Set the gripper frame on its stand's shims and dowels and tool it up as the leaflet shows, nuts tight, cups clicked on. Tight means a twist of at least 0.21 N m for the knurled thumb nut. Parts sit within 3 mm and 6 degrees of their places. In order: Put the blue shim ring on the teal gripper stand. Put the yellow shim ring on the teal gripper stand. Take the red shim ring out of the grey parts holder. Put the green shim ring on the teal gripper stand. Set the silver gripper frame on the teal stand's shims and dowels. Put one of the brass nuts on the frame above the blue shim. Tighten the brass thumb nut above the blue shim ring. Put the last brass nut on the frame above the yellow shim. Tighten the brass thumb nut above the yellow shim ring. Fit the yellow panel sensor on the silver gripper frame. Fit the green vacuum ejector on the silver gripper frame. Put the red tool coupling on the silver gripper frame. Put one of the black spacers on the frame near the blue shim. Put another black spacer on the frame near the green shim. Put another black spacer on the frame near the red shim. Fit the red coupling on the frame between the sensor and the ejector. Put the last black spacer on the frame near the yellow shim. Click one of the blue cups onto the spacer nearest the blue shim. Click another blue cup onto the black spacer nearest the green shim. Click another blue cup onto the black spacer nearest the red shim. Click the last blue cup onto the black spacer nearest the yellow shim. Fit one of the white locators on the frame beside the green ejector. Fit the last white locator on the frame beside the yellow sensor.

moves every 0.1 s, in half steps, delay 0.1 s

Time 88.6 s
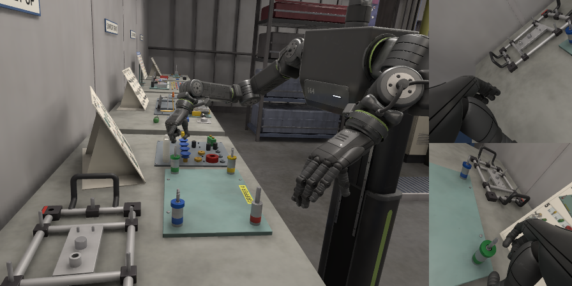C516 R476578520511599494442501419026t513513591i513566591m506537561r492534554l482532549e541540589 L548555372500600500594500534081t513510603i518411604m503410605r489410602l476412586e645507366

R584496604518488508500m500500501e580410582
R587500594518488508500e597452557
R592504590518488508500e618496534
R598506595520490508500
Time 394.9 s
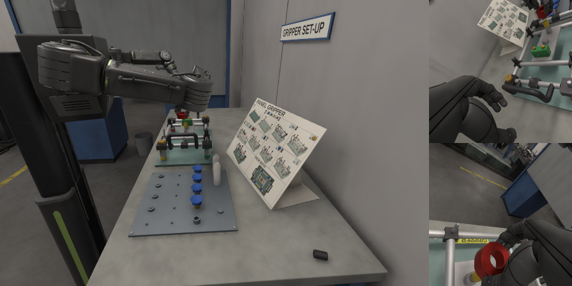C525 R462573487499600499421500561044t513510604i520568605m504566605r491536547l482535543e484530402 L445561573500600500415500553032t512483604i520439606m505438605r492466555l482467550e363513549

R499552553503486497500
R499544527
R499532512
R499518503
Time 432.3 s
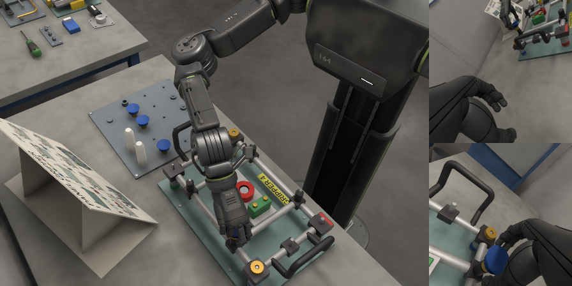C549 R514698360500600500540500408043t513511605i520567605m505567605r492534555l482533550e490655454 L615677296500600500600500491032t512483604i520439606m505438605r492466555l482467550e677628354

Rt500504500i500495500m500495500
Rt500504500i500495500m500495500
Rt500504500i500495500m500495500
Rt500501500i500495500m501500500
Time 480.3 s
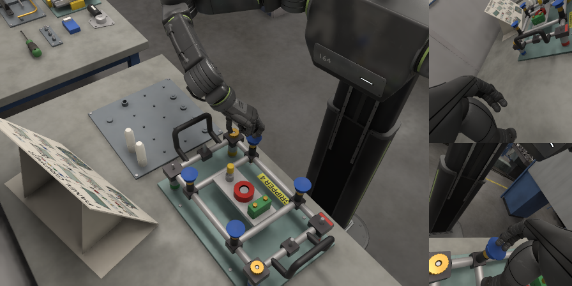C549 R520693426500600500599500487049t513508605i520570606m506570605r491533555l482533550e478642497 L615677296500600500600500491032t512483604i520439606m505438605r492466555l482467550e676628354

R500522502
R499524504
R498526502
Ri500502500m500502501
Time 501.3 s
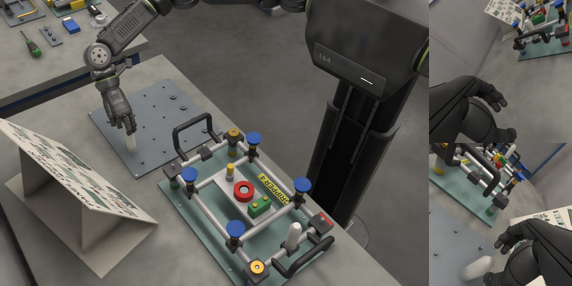C549 R441710446500600500551500414036t513515604i520564605m505564605r492534556l482533550e480639508 L614677296500600500600500491032t512483604i520439606m505438605r492466555l482467550e676628354

R502534502
R502532502
R502530500
R502522500t500505500i500495500m500495500
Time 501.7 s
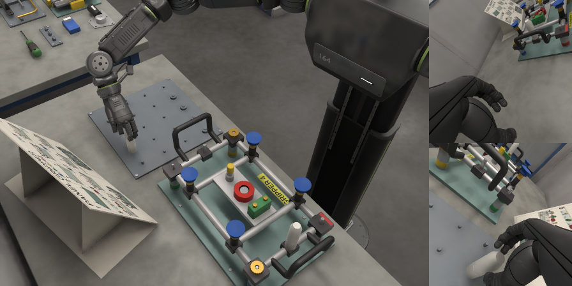C549 R441715446500600500551500414036t513515604i520564605m505564605r492534556l482533550e480641507 L614677296500600500600500491032t512483604i520439606m505438605r492466555l482467550e676628354

R502514502
R502506502i500495500m500495500
Rt500504500i500495500m500495500
Ri500495500m500495500
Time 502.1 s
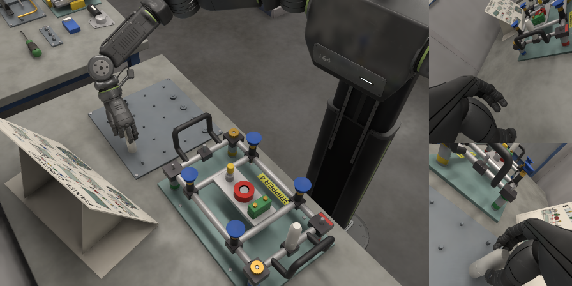C549 R441717446500600500551500414026t513519604i520559605m505558605r492534556l482533550e480643506 L614677296500600500600500491032t512483604i520439606m505438605r492466555l482467550e676628354

Rt500503500i500495500m500495500
Rt500499500i500494500
Rt500503499i499499499m500498499
Rt500509498i499497499m500497498r500500498l501500499
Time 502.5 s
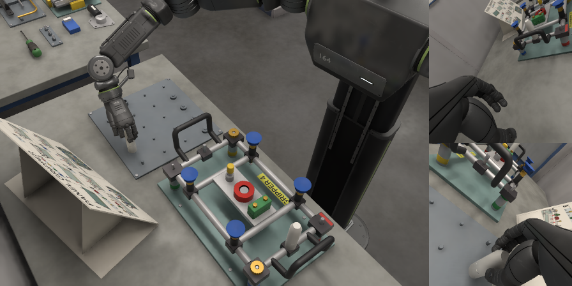C549 R442717446500600500551500414022t513519605i521554606m505554606r492534556l482533550e480643506 L615677296500600500600500491032t512483604i520439606m505438605r492466555l482467550e676628354

Rt501514497i499497499m500496498l501500498
Ri499496499r500500497
Ri499494498m500494498l500500498
R502500500i499493498m500493498r500500498l500500498
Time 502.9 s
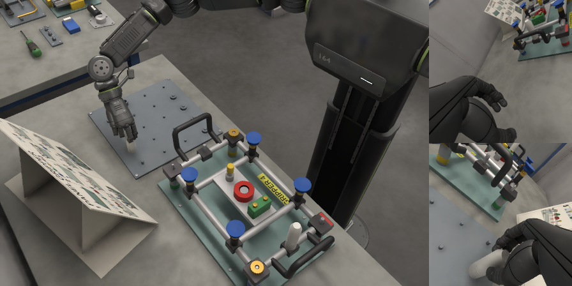C549 R442718446500600500551500414020t513522604i520555605m505555605r492534553l482533548e480643506 L614677296500600500600500491032t512483604i520439606m505438605r492466555l482467550e676628354

Rr500500498
Rr500500498l501500498
hold
R502498502t501512497r500500498l500500498
R502490502r500500498l500500498
R502478502t501513496r500500498
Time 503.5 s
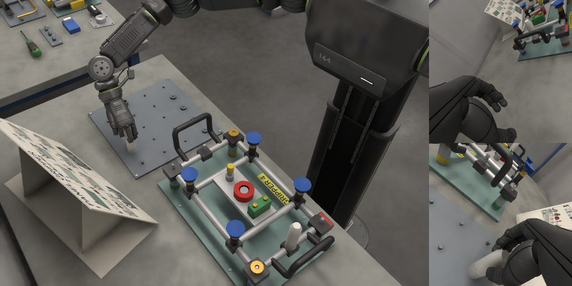C549 R442718446500600500551500414019t513522604i520554605m505554605r492534550l483533546e480643506 L614677296500600500600500491032t512483604i520439606m505438605r492466555l482467550e676628354

R506456501m500493497r500501498l500501498
R512436498
R525414494
R538400490e508454542
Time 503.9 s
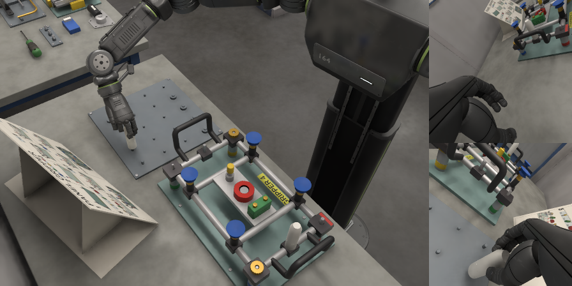C549 R442712445500600500551500414019t513522604i520554605m505554605r492534548l482534543e480640509 L614677296500600500600500491032t512483604i520439606m505438605r492466555l482467550e676628354

R555392484e509452544
R570390479t501513497r500501499l500501500
R583394474
R592398470
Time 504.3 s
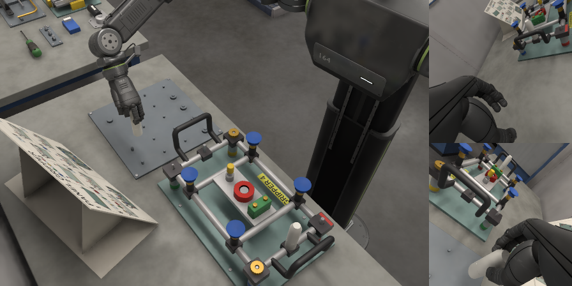C549 R450694443499600500551500414019t513522604i520554605m505554605r492535547l482535543e482632517 L614677296500600500600500491032t512483604i520439606m505438605r492466555l482467550e676628354

R600408467
R606418466
R615430463
R619444462
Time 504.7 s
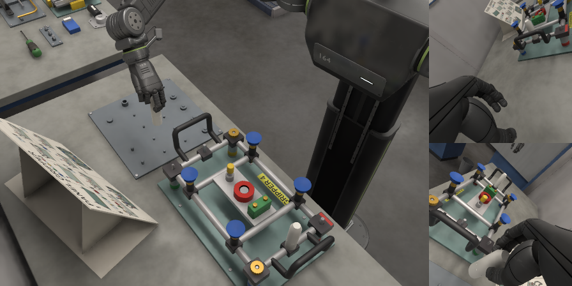C549 R469676436499600500551501414019t513522604i520554605m505554605r492535547l482535543e485628523 L614677296500600500600500491032t512483604i520439606m505438605r492466555l482467550e676628354

R615470463
R606498466
R587532473e491502482
R568556480e491508480
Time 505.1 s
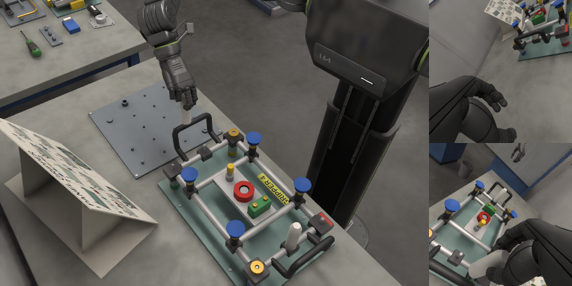C549 R486671430499600500551501414019t513522604i520554605m505554605r492535547l482535543e484627522 L615677296500600500600500491032t512483604i520439606m505438605r492466555l482467550e676628354

R542568488e492510485
R525566496
R510550500
R504532503
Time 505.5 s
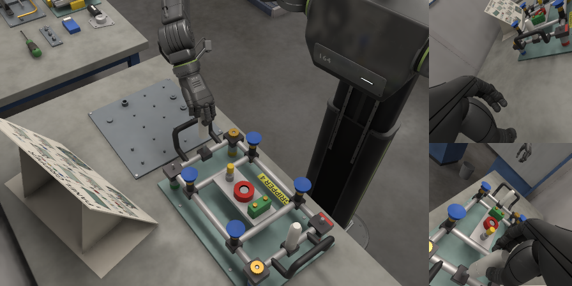C549 R496683427500600500551500414019t513522604i520554605m505554605r492535547l482535543e483629519 L614677296500600500600500491032t512483604i520439606m505438605r492466555l482467550e676628354

R502516502
hold
hold
hold
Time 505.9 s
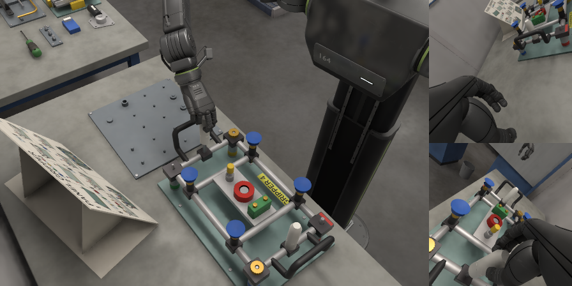C549 R496686427500600500551500414019t513522604i520554605m505554605r492535547l482535543e483630519 L615677296500600500600500491032t512483604i520439606m505438605r492466555l482467550e676628354

R502506500500500502500
R502512500
R502516500502500502500
R500516500
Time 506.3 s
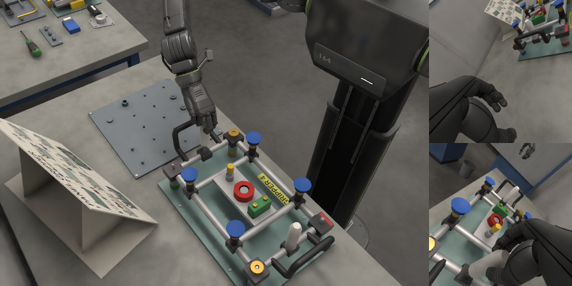C549 R496687427499600500551500414019t513522604i520554605m505554605r492535547l482535543e483630519 L615677296500600500600500491032t512483604i520439606m505438605r492466555l482467550e676628354

R500516500500500502500
R500518502
R502524502
R501530504
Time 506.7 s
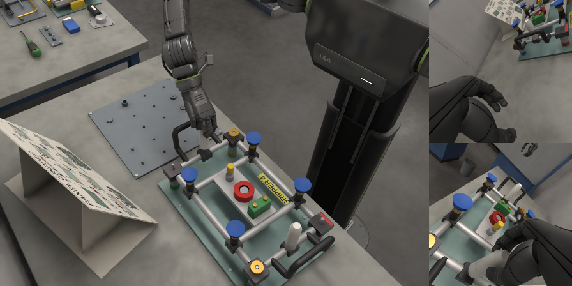C549 R496691427498600500551501414019t513522604i520554605m505554605r492535547l482535543e482631518 L614677296500600500600500491032t512483604i520439606m505438605r492466555l482467550e676628354

R501530504
R500524502
hold
R502504502
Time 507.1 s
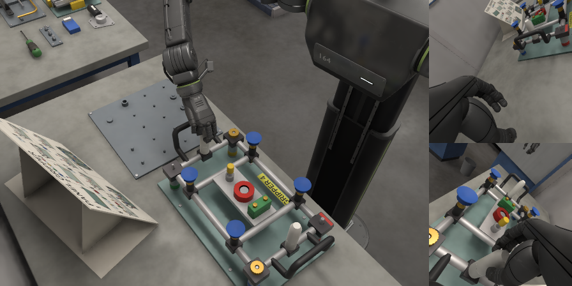C549 R496696427498600500551501414019t513522604i520554605m505554605r492535547l482535543e482633517 L614677296500600500600500491032t512483604i520439606m505438605r492466555l482467550e676628354

hold
hold
hold
Rt501510498i499495499m500495499r500501500
R500496502t500503500i500498500m500498500
